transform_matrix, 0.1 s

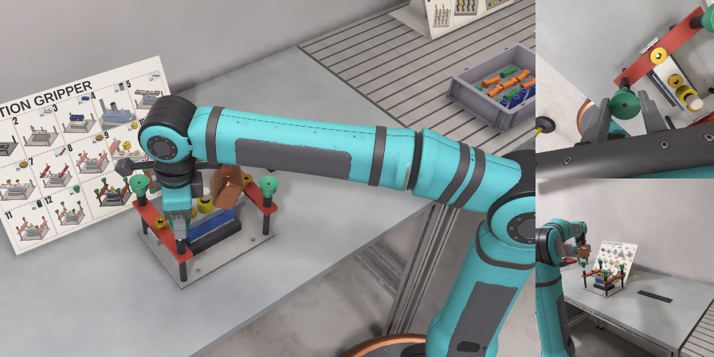R 467 367 184, 0 0 -100, 88 -47 0, 38. Base. Camera -172 697 1031, 54 -45 -72, -60 -80 4
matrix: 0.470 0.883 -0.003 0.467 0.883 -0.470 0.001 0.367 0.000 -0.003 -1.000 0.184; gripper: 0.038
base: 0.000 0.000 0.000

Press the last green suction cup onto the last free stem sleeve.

matrix: 0.470 0.883 0.000 0.467 0.883 -0.470 -0.001 0.368 -0.001 0.001 -1.000 0.178; gripper: 0.023
